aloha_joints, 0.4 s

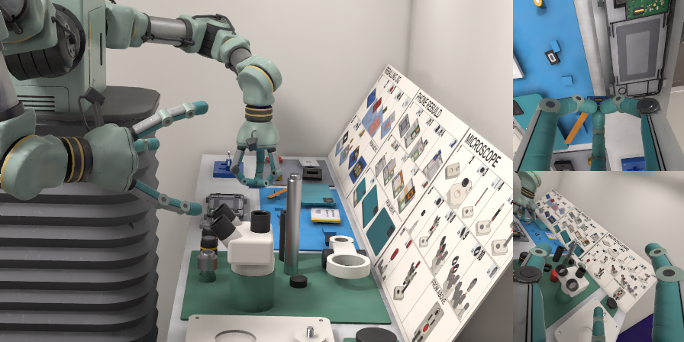R joints 12 121 -85 125 33 84 70, 284 -423 1029, 82 57 -7, 57 -82 3, 142, tips 0 -82 147, 71 41 147, -71 41 147. L joints 81 47 -100 118 -132 94 -116, 418 214 807, 0 1 -100, -94 -33 0, 5, tips 0 11 132, 10 -6 132, -8 -4 132. Torso joints 330. Base. Camera 348 -1605 1313, 4 97 -25, 100 -3 3
[1.419, 0.819, -1.748, 2.057, -2.299, 1.639, -2.024, 0.03, 0.000, 0.011, 0.132, 0.010, -0.006, 0.132, -0.008, -0.004, 0.132, 0.201, 2.116, -1.479, 2.180, 0.577, 1.469, 1.223, 1.00, 0.000, -0.082, 0.147, 0.071, 0.041, 0.147, -0.071, 0.041, 0.147, 0.330, 0.000, 0.000, 0.000]

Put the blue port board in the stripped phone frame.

[1.347, 0.888, -1.746, 2.274, -2.425, 1.689, -1.688, 0.00, 0.000, 0.006, 0.129, 0.003, -0.002, 0.127, -0.003, -0.001, 0.129, 0.200, 2.115, -1.477, 2.178, 0.578, 1.468, 1.225, 1.00, 0.000, -0.082, 0.147, 0.071, 0.041, 0.147, -0.071, 0.041, 0.147, 0.330, 0.000, 0.000, 0.000]
